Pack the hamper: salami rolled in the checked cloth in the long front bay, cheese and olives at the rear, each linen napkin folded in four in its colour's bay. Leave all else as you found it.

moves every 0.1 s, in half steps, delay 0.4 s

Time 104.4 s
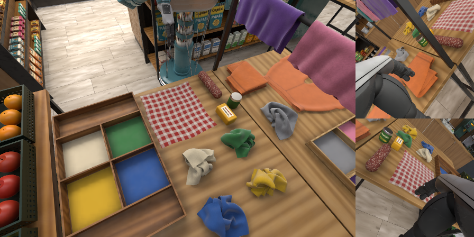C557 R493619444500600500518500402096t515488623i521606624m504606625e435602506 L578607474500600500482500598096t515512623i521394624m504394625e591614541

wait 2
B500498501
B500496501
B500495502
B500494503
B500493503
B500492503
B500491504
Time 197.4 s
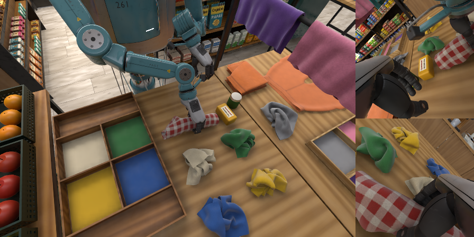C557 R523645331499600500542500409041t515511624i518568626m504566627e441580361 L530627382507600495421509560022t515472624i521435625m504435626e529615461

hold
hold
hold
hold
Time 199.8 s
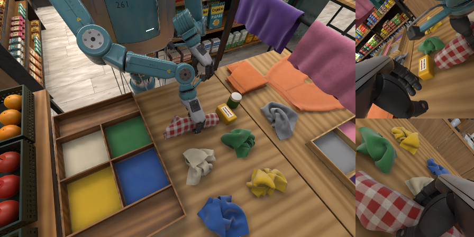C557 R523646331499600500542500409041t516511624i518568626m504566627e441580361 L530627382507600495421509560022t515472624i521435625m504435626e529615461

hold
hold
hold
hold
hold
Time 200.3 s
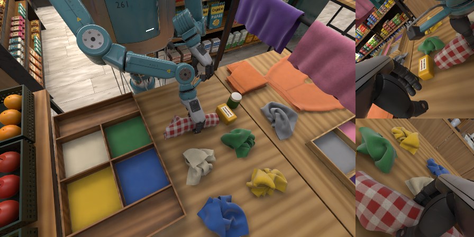C557 R523646331499600500542500409041t516511624i518568626m504566627e441580361 L530627382507600495421509560022t515472624i521435625m504435626e529615461

hold
hold
hold
hold
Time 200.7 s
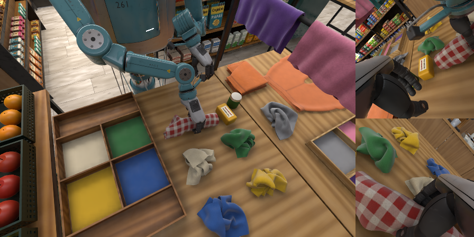C557 R523646331499600500542500409041t516511624i518568626m504566627e441580361 L530627382507600495421509560022t515472624i521435625m504435626e529615461

hold
hold
hold
hold
hold
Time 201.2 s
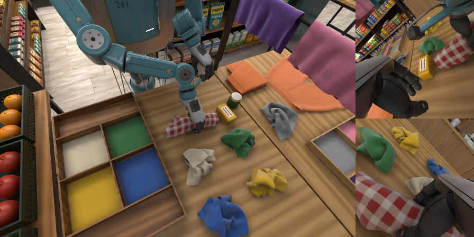C557 R523645331499600500542500409041t516511624i518568626m504566627e441580361 L530627382507600495421509560022t515472624i521435625m504435626e529615461

hold
hold
hold
hold
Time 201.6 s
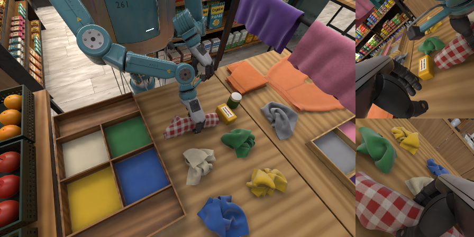C557 R523646331499600500542500409041t516511624i518568626m504566627e441580361 L530627382507600495421509560022t515472624i521435625m504435626e529615461

hold
hold
hold
hold
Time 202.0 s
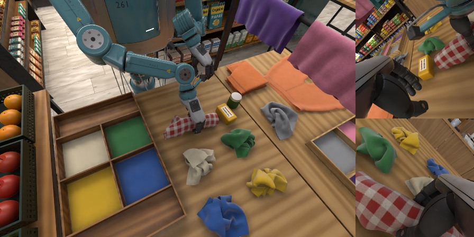C557 R523646331499600500542500409041t516511624i518568626m504566627e441580361 L530627382507600495421509560022t515472624i521435625m504435626e529615461

hold
hold
hold
hold
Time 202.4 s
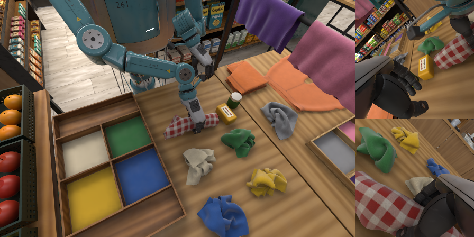C557 R523646331499600500542500409041t516511624i518568626m504566627e441580361 L530627382507600495421509560022t515472624i521435625m504435626e529615461

hold
hold
hold
hold
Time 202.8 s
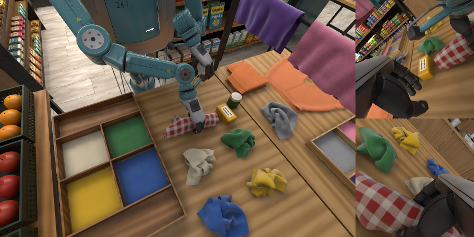C557 R523646331499600500542500409041t516511624i518568626m504566627e441580361 L530627382507600495421509560022t515472624i521435625m504435626e529615461

hold
hold
hold
hold
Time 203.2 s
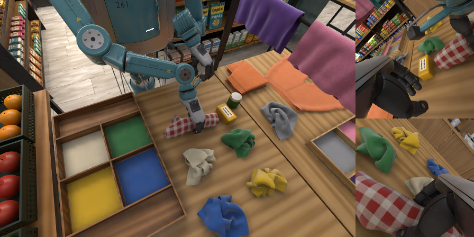C557 R523646331499600500542500409041t516511624i518568626m504566627e441580361 L530627382507600495421509560022t515472624i521435625m504435626e529615461

hold
hold
hold
hold
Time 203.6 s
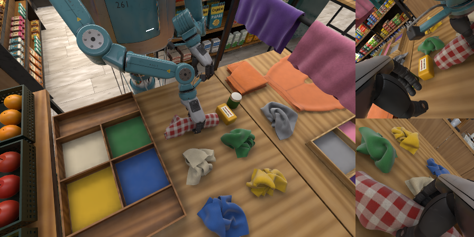C557 R523646331499600500542500409041t516511624i518568626m504566627e441580361 L530627382507600495421509560022t515472624i521435625m504435626e529615461

hold
hold
hold
hold
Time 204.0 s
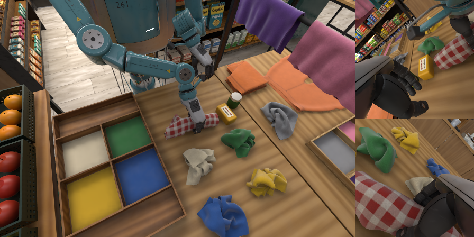C557 R523646331499600500542500409041t516511624i518568626m504566627e441580361 L530627382507600495421509560022t515472624i521435625m504435626e529615461

hold
hold
hold
hold
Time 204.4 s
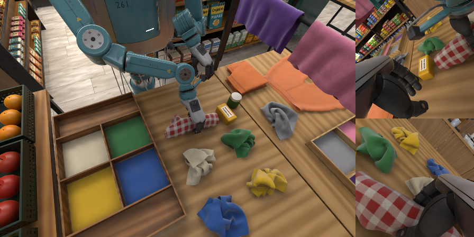C557 R523646331499600500542500409041t516511624i518568626m504566627e441580361 L530627382507600495421509560022t515472624i521435625m504435626e529615461

hold
R500502500
R499506503
R499510503
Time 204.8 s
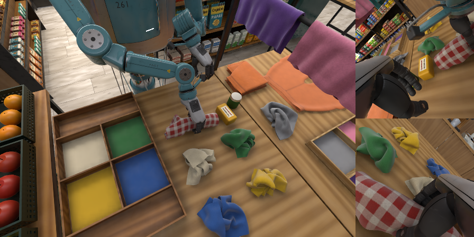C557 R523645331499600500542500409041t516511624i518568626m504566627e441580361 L530627382507600495421509560022t515472624i521435625m504435626e529615461

R499514503
R499516503499500498500
R499516503
R498516501
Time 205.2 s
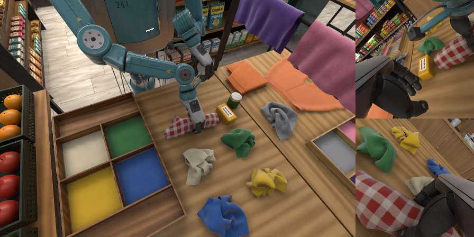C557 R523646331499600500542500409041t516511624i518568626m504566627e441580361 L530627382507600495421509560022t515472624i521435625m504435626e529615461

R498516501
R496516502
R499514503
R501510502
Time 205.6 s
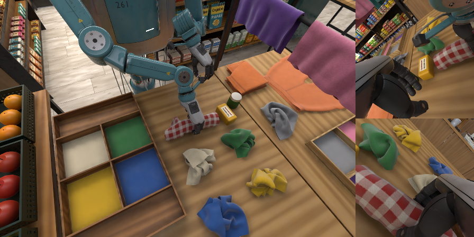C557 R522650332500600500542500409040t516511624i518568626m504566627e441582363 L530627382507600495421509560022t515472624i521435625m504435626e529615461

R501508502m500482492
hold
hold
hold
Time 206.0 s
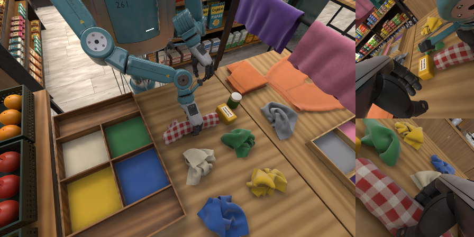C557 R522653332501600500542500409040t516512624i518567626m504566627e442583364 L530627382507600495421509560022t515472624i521435625m504435626e529615461

hold
R500500500t502537492i502476492m501487494
Rt500517499i502496499m501504499
Rt499493501i501521500m500525499
Rt499484500i502527499m501530498
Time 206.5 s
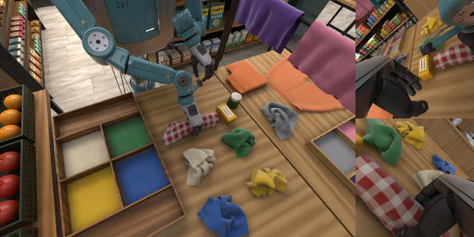C557 R522654332501600500542500409039t516512624i518567626m503565627e442583365 L530627382507600495421509560022t515472624i521435625m504435626e529615461

Rt500479499i502529497m500525498
Rt500488499i501514498m500511498
Rt500496499i500504499
Ri500498501
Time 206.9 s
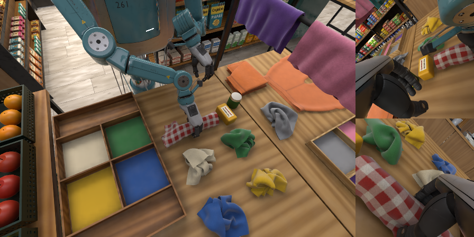C557 R522654332500600500542500409064t515507625i520585627m504587627e442583365 L530627382507600495421509560022t515472624i521435625m504435626e529615461

Rt500501500
hold
hold
hold
hold
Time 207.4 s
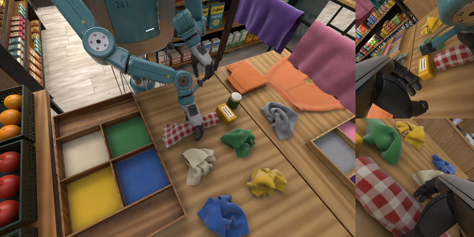C557 R522654332500600500542500409087t515496624i521598625m504598625e442583365 L530627382507600495421509560022t515472624i521435625m504435626e529615461

hold
hold
hold
R500502500
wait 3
R497490499502500499500t500496500i500504500m500504501
R497476499503500496500
R499464498502500495500
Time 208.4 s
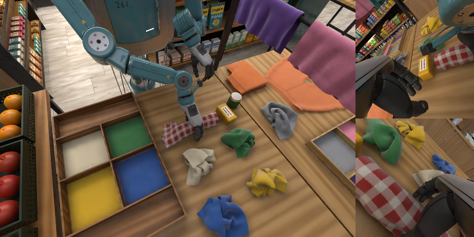C557 R522654332500600500542500409086t515496624i521597626m504598625e442583365 L530627382507600495421509560022t515472624i521435625m504435626e529615461

R499460498503502494500
R497462499505502493500
R495470498504500491500e474492475
R488478495507500487500
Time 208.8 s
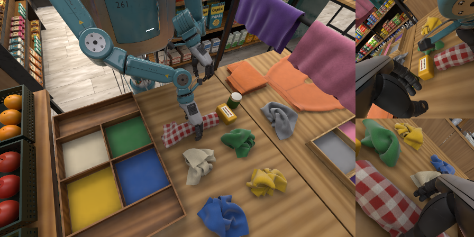C557 R522650332503600501542500409094t515492624i521601626m504601626e439583362 L530627382507600495421509560022t515472624i521435625m504435626e529615461

R480484492509500482500
R469488489509500479500
R460492487509500479500
R463496490508500485500
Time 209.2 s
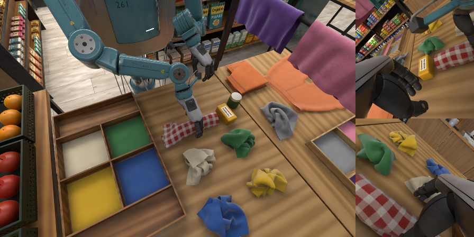C557 R521643332510599504542500409094t515492624i521601626m504602626e433582357 L530627382507600495421509560022t515472624i521435625m504435626e529615461

R471498492505500488500
R484500495503500494500
hold
hold
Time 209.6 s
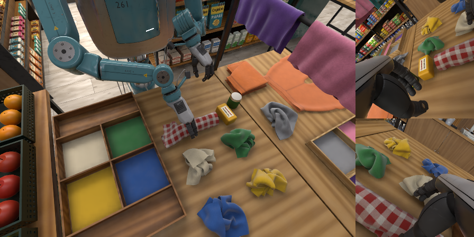C557 R514641329524597511541500409094t515492624i521601626m504602626e420585352 L530627382507600495421509560022t515472624i521435625m504435626e529615461

hold
R503500501 L501500502
R506500503 L505500502 B500498500
R510500506 L511500503 B500495500
R512500505 L513500507 B500492500
